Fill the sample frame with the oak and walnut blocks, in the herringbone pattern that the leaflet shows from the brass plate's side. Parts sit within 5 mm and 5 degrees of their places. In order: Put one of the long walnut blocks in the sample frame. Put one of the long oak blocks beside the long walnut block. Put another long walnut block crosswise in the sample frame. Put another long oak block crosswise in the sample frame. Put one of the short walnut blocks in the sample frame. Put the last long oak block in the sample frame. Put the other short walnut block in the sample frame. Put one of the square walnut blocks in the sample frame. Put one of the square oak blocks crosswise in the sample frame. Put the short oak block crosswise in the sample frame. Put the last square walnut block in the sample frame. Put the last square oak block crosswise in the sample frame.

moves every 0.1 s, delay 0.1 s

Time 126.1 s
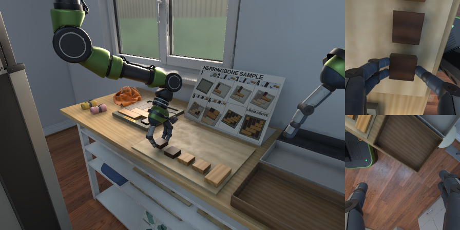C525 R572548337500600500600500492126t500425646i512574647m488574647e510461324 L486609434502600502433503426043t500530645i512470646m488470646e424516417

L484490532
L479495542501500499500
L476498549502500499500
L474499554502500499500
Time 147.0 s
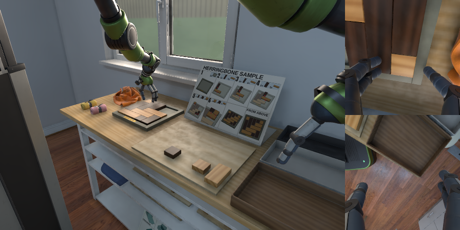C525 R572564337500600500600500492126t500425646i512574647m488574647e510476324 L465609554510599491427513567092t500555646i512446647m488446647e449516471

L508486477
L513490465
L517494457
L521497449
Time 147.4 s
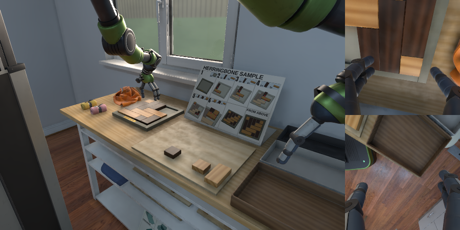C525 R572564337500600500600500492126t500425646i512574647m488574647e510476324 L467605549509599491427513567103t500561645i512441647m488441647e448520464

L523498445
L524499442
L524499441
L524499441
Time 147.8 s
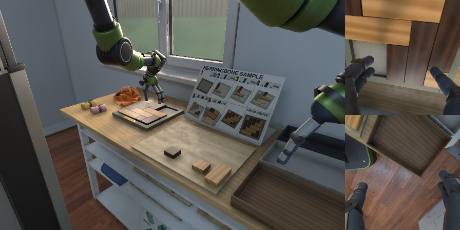C525 R572564337500600500600500492126t500425646i512574647m488574647e510476324 L476605530509599492427512567103t500561645i512441647m488440647e446528445

L525498441
L525499441500499500500
L525499441500497500500
L525499441500492500500
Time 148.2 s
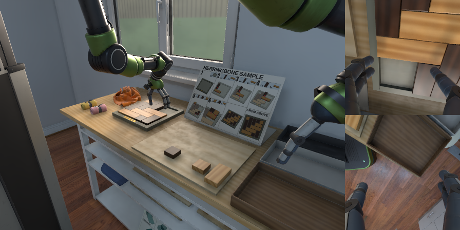C525 R572564337500600500600500492126t500425646i512574647m488574647e510476324 L483604514509599492426512566103t500561645i512441647m488440647e444530436

L525499441500487500500
L525498441500483500500
L524498441500480501500
L523498442499478500500
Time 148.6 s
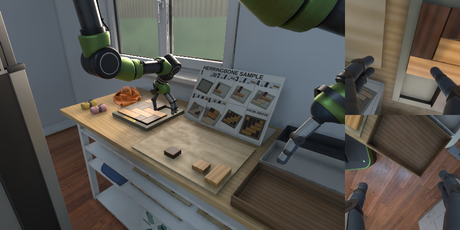C525 R572564337500600500600500492126t500425646i512574647m488574647e510476324 L492604493510599494418511556103t500561645i512441647m488440647e440531426

L523497443499477499500
L522496445498477497500
L521494447497476494500
L520494449497476492500
